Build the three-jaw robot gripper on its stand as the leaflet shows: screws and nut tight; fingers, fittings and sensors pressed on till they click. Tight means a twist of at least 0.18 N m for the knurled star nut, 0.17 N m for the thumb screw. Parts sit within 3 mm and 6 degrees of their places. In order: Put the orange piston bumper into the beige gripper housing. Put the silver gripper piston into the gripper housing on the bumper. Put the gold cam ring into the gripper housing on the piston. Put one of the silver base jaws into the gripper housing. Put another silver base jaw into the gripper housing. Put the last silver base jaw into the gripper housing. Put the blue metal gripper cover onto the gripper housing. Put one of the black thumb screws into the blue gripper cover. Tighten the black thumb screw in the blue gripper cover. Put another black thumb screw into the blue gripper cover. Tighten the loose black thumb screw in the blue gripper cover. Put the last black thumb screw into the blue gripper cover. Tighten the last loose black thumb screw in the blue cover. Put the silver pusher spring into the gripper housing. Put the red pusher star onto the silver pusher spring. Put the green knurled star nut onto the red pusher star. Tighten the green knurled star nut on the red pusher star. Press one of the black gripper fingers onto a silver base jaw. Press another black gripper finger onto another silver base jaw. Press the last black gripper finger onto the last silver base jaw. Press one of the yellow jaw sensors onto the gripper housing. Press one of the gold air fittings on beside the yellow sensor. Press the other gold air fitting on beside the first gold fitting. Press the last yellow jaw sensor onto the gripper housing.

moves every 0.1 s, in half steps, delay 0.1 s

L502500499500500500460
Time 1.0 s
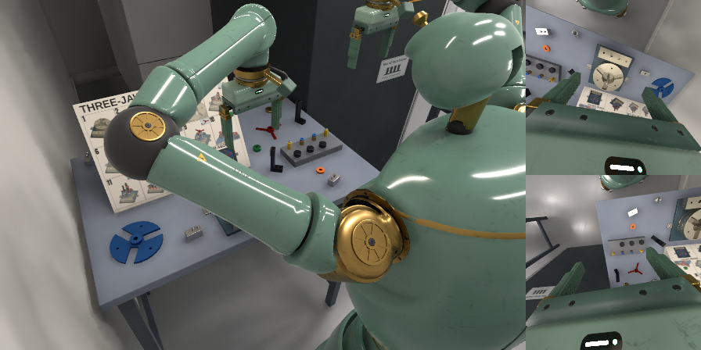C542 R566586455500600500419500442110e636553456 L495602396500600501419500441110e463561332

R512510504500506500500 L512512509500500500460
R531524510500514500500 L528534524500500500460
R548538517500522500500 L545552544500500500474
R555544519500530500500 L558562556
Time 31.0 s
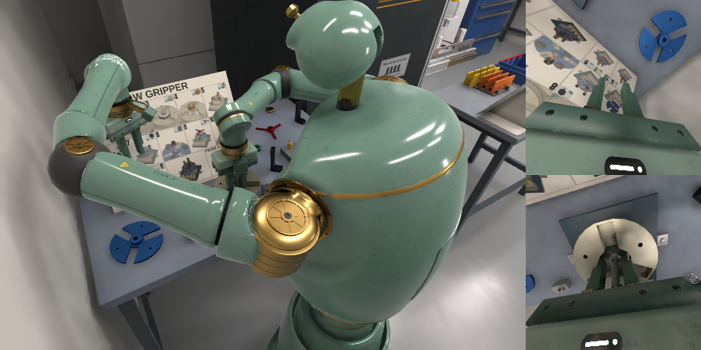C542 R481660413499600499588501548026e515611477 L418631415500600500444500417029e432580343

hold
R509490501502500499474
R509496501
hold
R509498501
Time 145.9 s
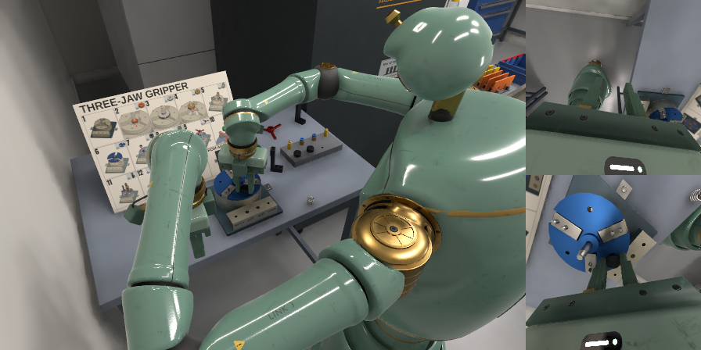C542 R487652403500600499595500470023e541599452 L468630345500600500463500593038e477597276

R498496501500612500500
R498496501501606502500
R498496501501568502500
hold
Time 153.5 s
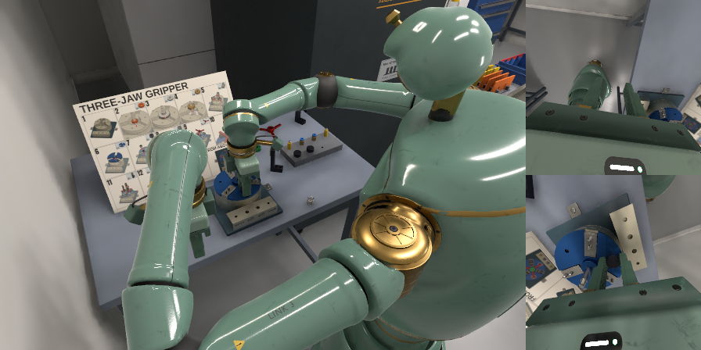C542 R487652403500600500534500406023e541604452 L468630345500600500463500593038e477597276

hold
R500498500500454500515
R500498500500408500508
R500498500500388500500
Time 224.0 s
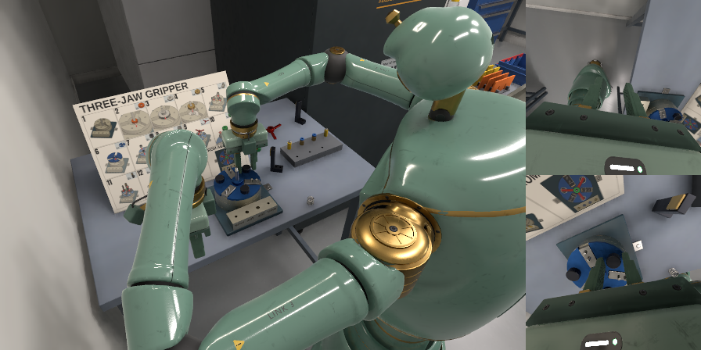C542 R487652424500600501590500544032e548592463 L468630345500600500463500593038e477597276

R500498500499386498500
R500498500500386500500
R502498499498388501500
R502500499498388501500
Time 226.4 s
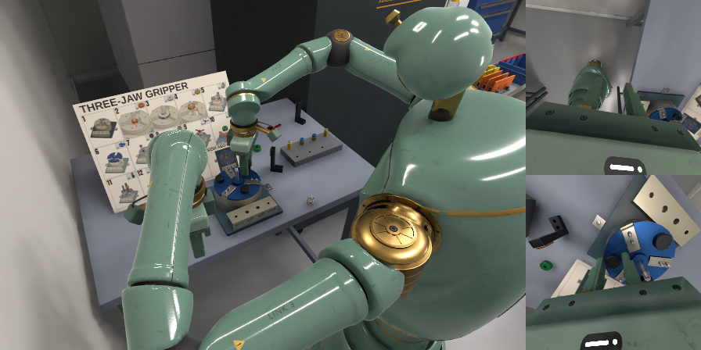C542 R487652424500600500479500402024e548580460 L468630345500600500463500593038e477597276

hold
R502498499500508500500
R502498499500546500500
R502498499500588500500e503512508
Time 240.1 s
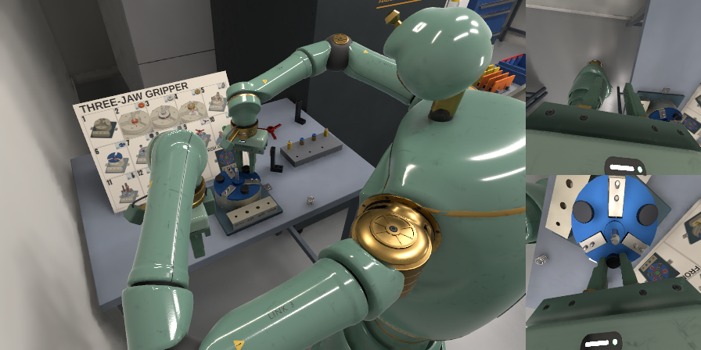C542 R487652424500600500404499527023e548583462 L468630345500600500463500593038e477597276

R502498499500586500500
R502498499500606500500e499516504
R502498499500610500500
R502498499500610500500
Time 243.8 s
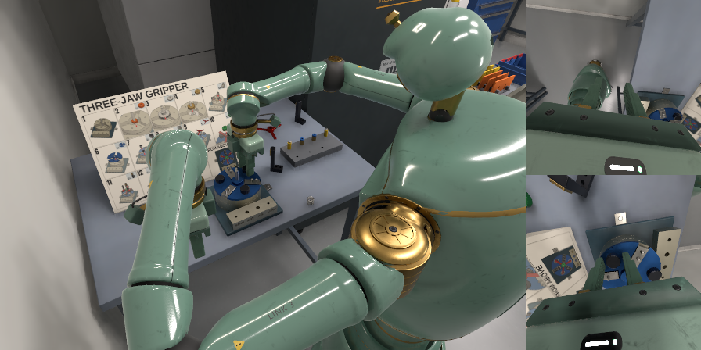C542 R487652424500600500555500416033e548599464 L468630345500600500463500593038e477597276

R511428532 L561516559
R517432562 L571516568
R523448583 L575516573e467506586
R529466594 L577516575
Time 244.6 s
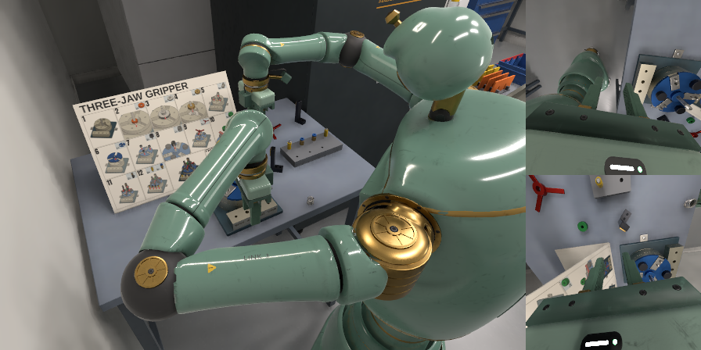C542 R495633451500600500555500416033e563586478 L495637372499600499463500593038e466597308

R527488594 L577516575e504506615
R525490584 L575518573e514510614
R521492565 L575522573e521512609
R514492546 L575524573e531512606
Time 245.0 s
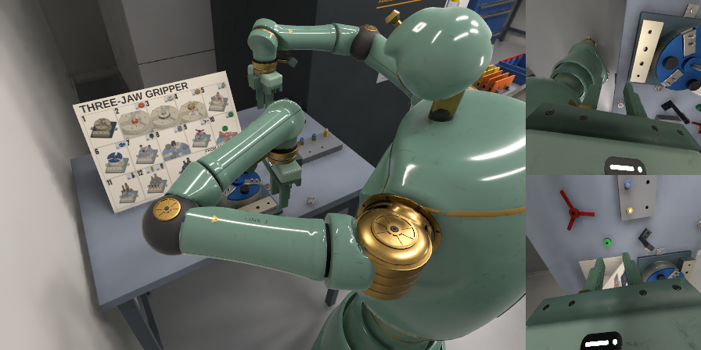C542 R501631471500600500555500416033e572584484 L511641388500600499463501593038e466597332

R509496525 L574528572e538518601
L569534569e543526591
L561546559e541540575
L548556545e536550553
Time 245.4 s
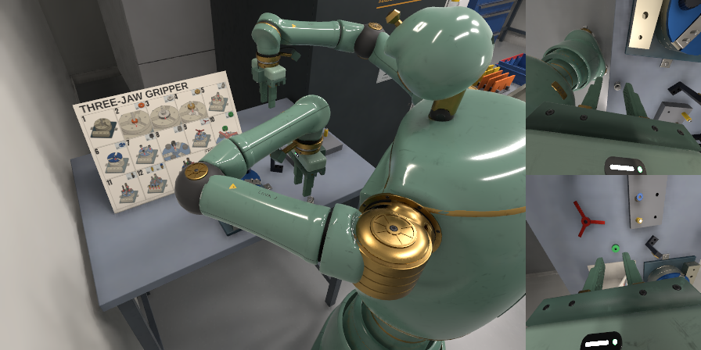C542 R503630478500600500555500416033e575584485 L527648403500600499463501593038e474601354

L528554524e522550526
L510544509
L501526502
hold
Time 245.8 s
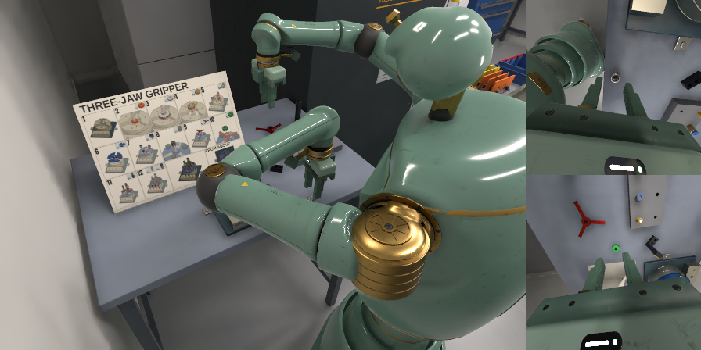C542 R503630478500600500555500416033e575584485 L534658409500600499463501593038e480610361

hold
hold
L501510502
L502520506
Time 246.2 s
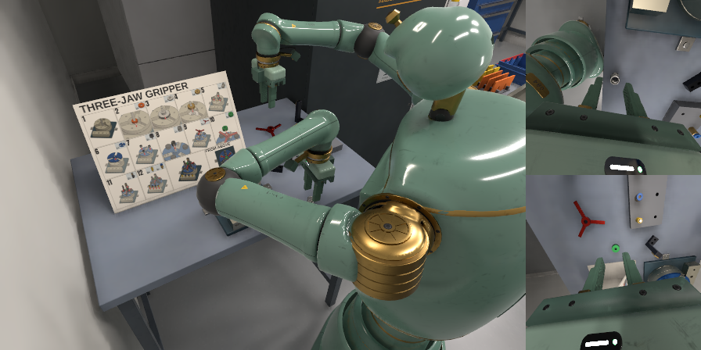C542 R503630478500600500555500416033e575584485 L534660409500600500462500593038e479611361

L501528504501500502500
L500530500
L500526500
L500520500
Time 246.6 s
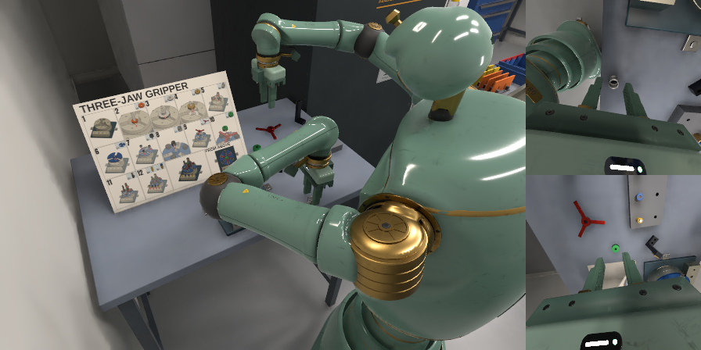C542 R503630478500600500555500416033e575584485 L534665410500600500462500593038e480615361

hold
hold
hold
L501500497500502500462
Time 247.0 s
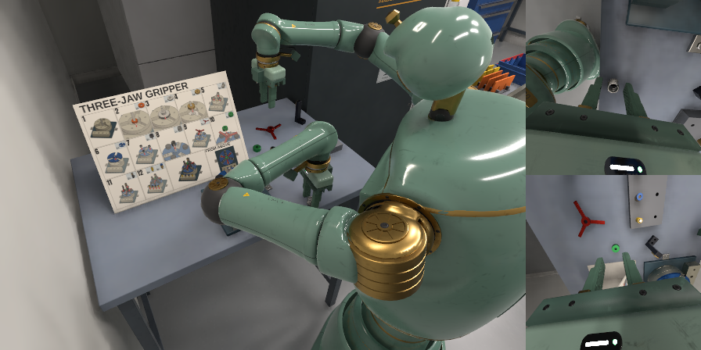C542 R503630478500600500555500416033e575584485 L534668410500600500462500593038e481617361

hold
L500500500500500500500
L500498500
L502494499
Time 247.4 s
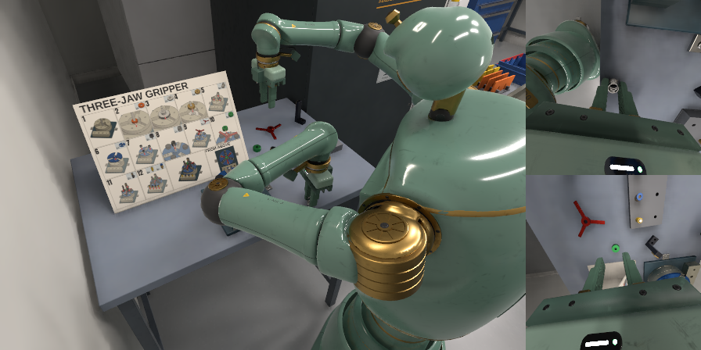C542 R503630478500600500555500416033e575584485 L534668410500600500463500593018e481617360

L502486499
L500476500
L500468500e497480503
L502462499e498476505
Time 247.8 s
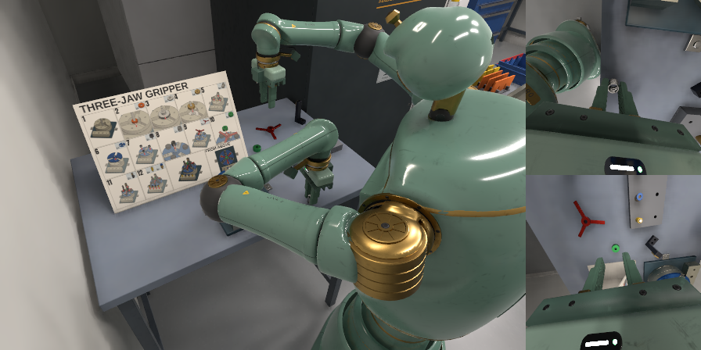C542 R503630478500600500555500416033e575584485 L534665410500600500463500593018e480615361

L502460499
L500468500
hold
hold
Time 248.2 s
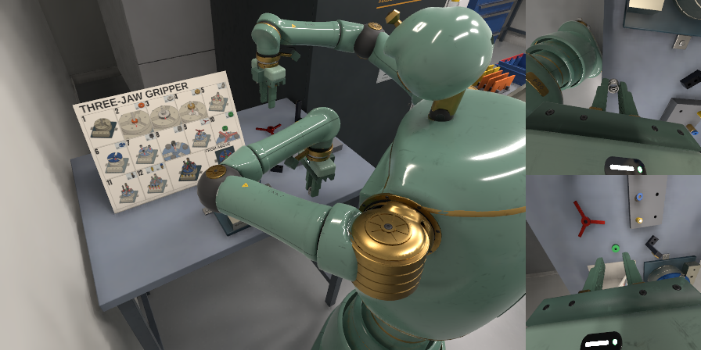C542 R503630478500600500555500416033e575584485 L534658410500600500463500593018e480609362

hold
hold
L484474502
L465448502
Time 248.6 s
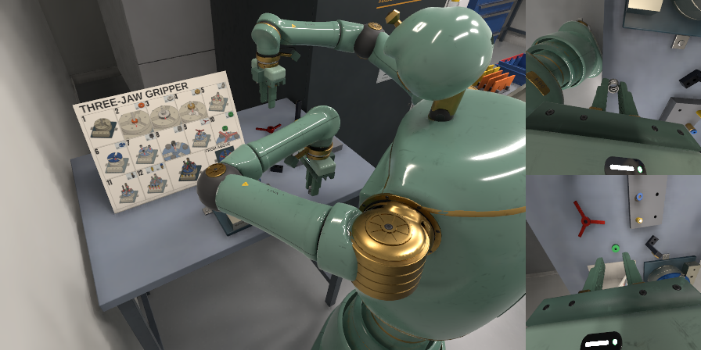C542 R503630478500600500555500416033e575584485 L533657410500600500463500593018e480609362

L442436503
L424436506e473462461
L413436505e477466459
L411438506e480464462
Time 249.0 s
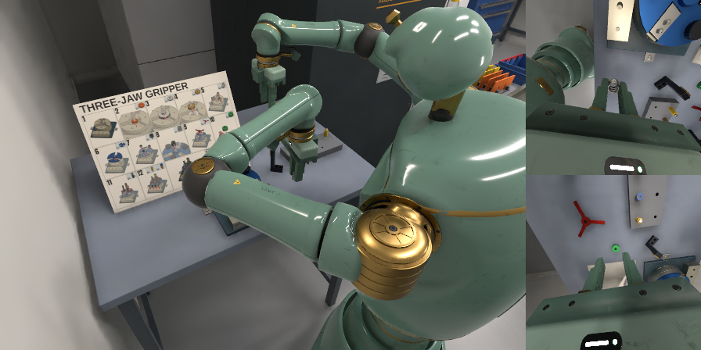C542 R503630478500600500555500416033e575584485 L520644411500600500463500593018e475600356

L411438506e484464467
L409442506
L405448506
L405458506
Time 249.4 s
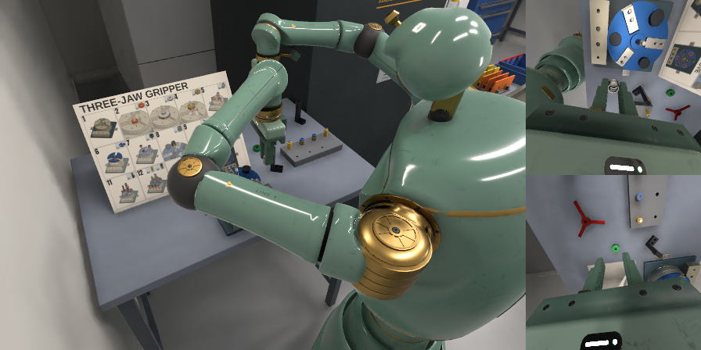C542 R503630478500600500555500416033e575584485 L500631413500600500463500593018e472593349

L415490505
L429524504
L459544504
L485544501e499542496
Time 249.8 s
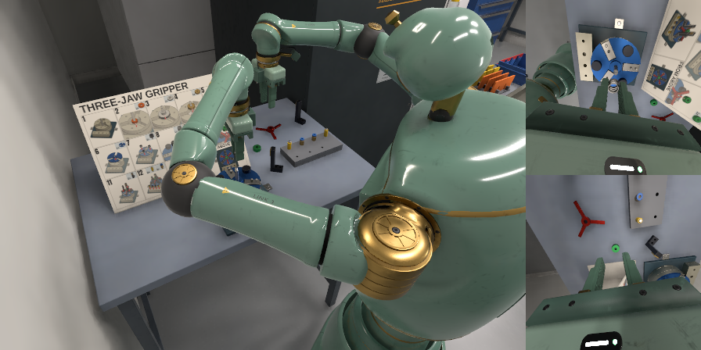C542 R503630478500600500555500416033e575584485 L483631414500600500463500593018e470593345

L500528500e500530500
hold
hold
hold
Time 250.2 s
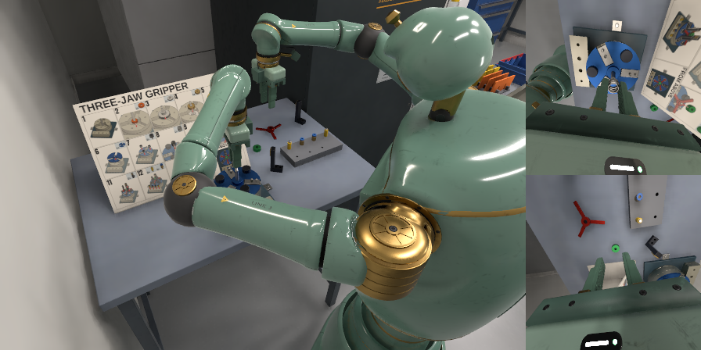C542 R503630478500600500555500416033e575584485 L482636414500600500463500593018e470599345

L504502499
L504504499
L501508497
L499510498
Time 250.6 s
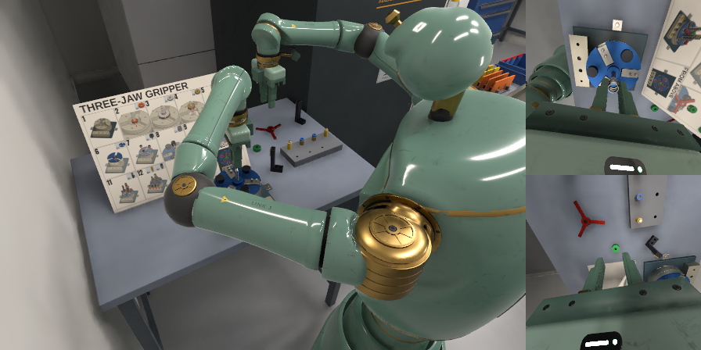C542 R503630478500600500555500416033e575584485 L482636414500600500463500593018e470600345

L502512499
L502516499
L502528499
L502536499
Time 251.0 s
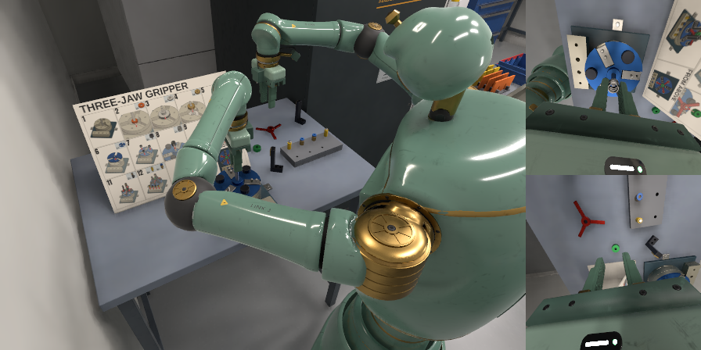C542 R503630478500600500555500416033e575584485 L482640414500600500463500593018e470602344

L502534499
L501528497
L501522497
L502514499
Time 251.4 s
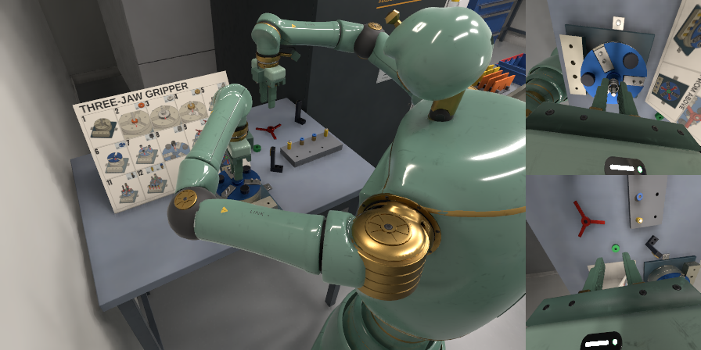C542 R503630478500600500555500416033e575584485 L483647414500600500463500593018e470607344

L500506500
hold
hold
L500500500500500500515
L500500500500500500510
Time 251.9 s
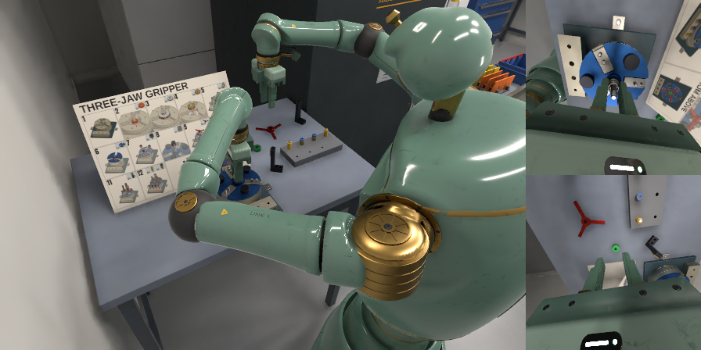C542 R503630478500600500555500416033e575584485 L482648414500600500463500593018e470609344

hold
hold
hold
hold
R503520514500498500504 L502468499
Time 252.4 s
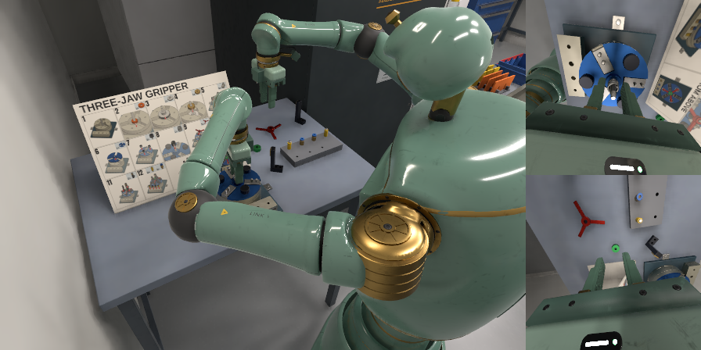C542 R503630478500600500555500416033e575584485 L482648414500600500463500593028e470609344

R504544530500496500500 L499436496
R508560548500494500500 L488416485e492440490
R510568558500492500500 L476414468e491442474
R509570562500492500500 L459434444
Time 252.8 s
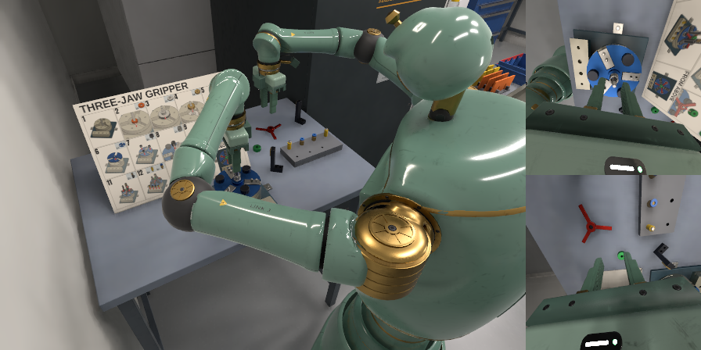C542 R504640486500600500558500418037e576588487 L481635412499600500463500593028e469601343

R510568564501492502500 L446458426
R507566557501492502500 L439478416
R506560547500494500500 L435488412
R504550528 L435496411
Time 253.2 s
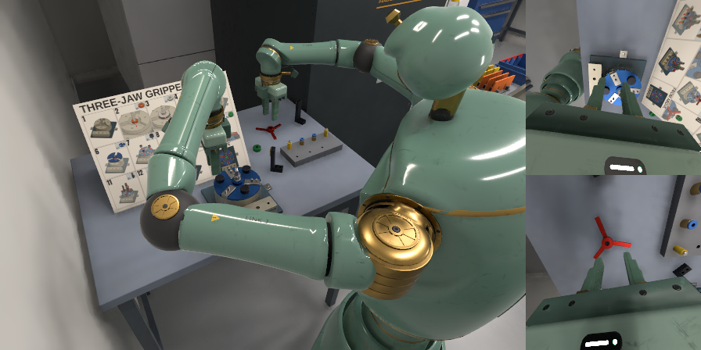C542 R506655498500600500563500422037e578596488 L469627397499600501463499593028e466594329

R503538509501498502500 L434502409497500499500
R502520499 L437504410
R500506500 L437506412
R500500500 L439510417
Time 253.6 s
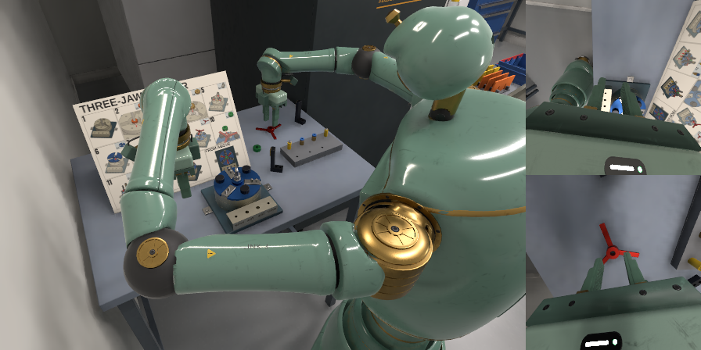C542 R506662501500600500564500423037e578600488 L455627378500600500463500593028e465595311

L444512424
L456510441
L472510457
L486506477
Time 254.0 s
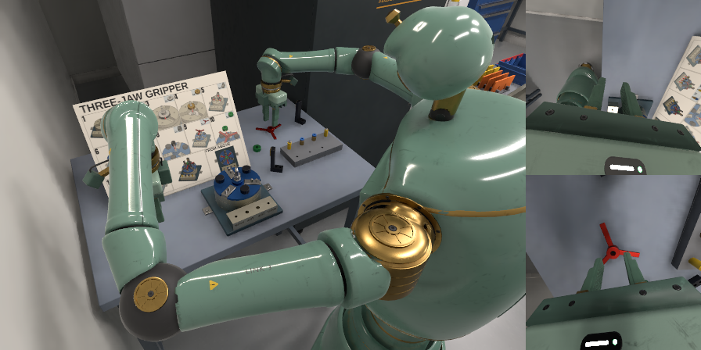C542 R506662501500600500563500423037e578601488 L444630363500600500463500593028e467598299

hold
hold
hold
hold
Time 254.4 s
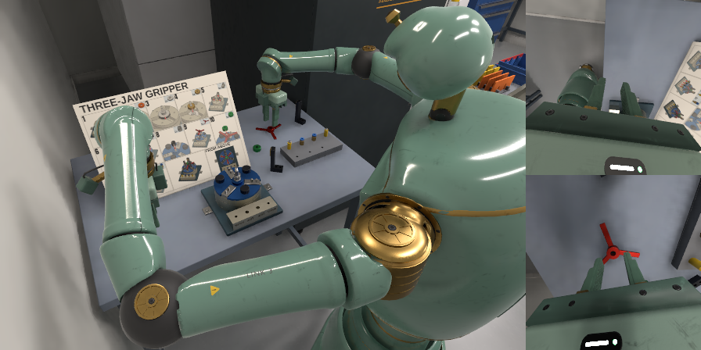C542 R506662501500600500563500423037e578601488 L443630362500600500463500593028e468599297

hold
R499498498
hold
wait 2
R504510501
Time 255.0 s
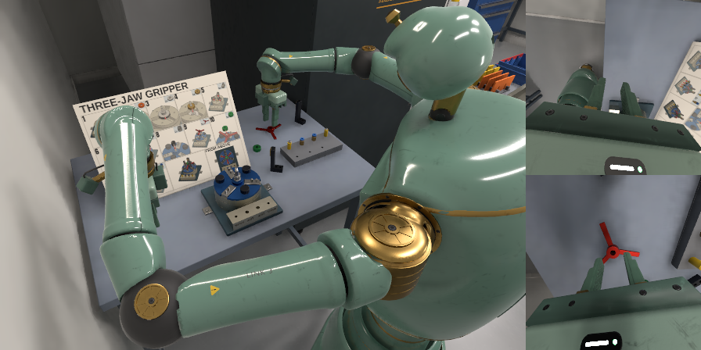C542 R506662501500600500563500423037e577601488 L443630362500600500463500593028e468599297

R506520504
R505524502500502500500
R501522502
R500518500
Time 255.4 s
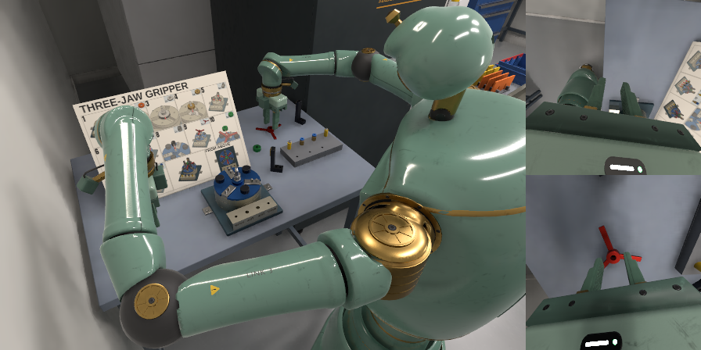C542 R507666501500600500563500422037e578602488 L443630362500600500463500593028e468599297

R502514499
R502508499
hold
hold
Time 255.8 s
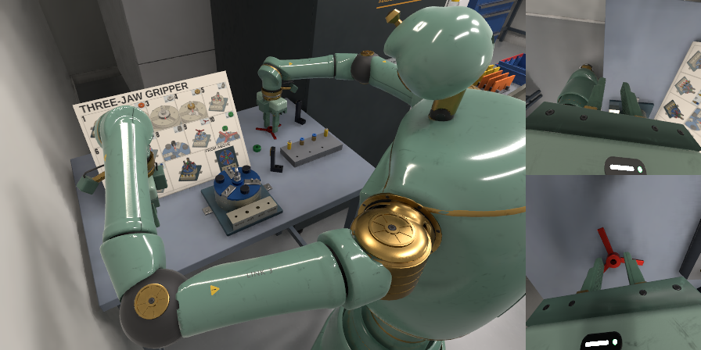C542 R507669501500600500563500422037e578604488 L443630362500600500463500593028e468599297

R499498498
R499498498500500500463
hold
hold
hold
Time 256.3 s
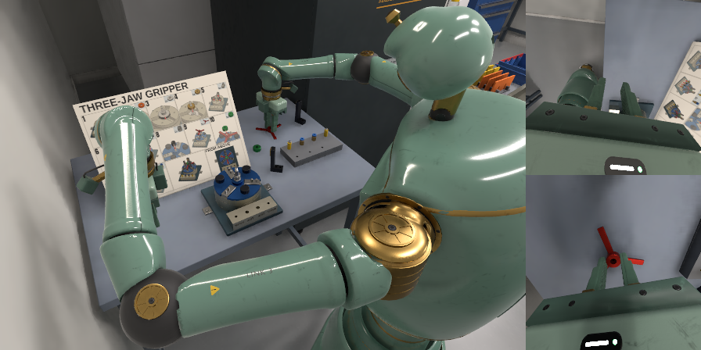C542 R507669501500600500563500422025e577604488 L443630362500600500463500593028e468599297

hold
R502490499
R502480499
R502470499
R502464499
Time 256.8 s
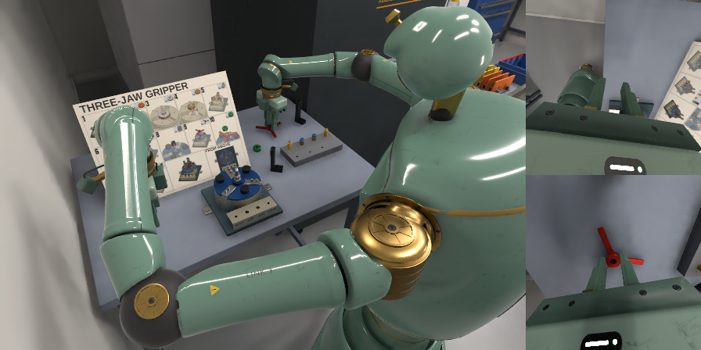C542 R507667501500600500563500422025e578603488 L443630362500600500463500593028e468599297

R502460499
R500462500
R500476500
hold
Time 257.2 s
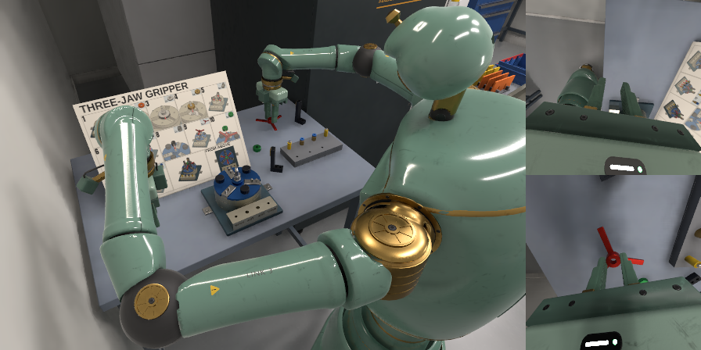C542 R507659501500600500563500422025e578599489 L443630362500600500463500593028e468599297

hold
R502500499
R502496495
R511478477502498499500
R517460452
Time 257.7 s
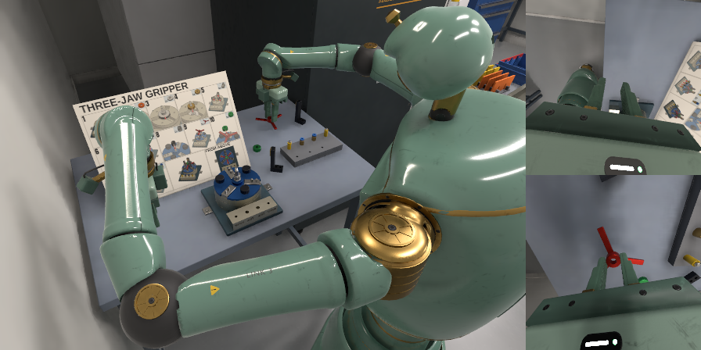C542 R507658501500600500563500422025e578599489 L443630362500600500463500593028e468599297

R518454426500496500500
R516454406497494499500
R508456396499492498500
R500458392499492498500
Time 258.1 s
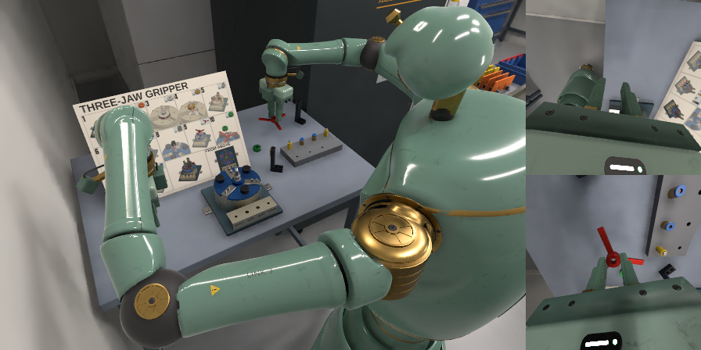C542 R510650487500600501565501424025e582594490 L443630362500600500463500593028e468599297

R494458392497492499500
R490458393497494499500
R482458394500494500500
R476458396500492500500
